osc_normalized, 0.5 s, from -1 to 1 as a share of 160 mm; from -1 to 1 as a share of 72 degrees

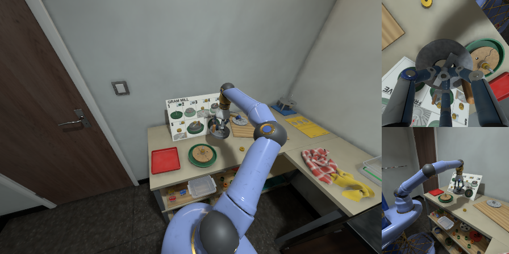R 491 -335 161, -1 1 -100, 1 100 1, 16, tips 0 -19 144, 11 8 144, -13 9 144. Base. Camera 17 112 683, 69 -35 -64, -45 -89 0

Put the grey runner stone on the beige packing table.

[0.083, -0.282, -0.283, -0.001, -0.004, -0.188, 0.98, -0.003, 0.005, -0.007, 0.000, 0.000, 0.000, 0.000, 0.000, 0.000, 0.000, 0.000, 0.000]
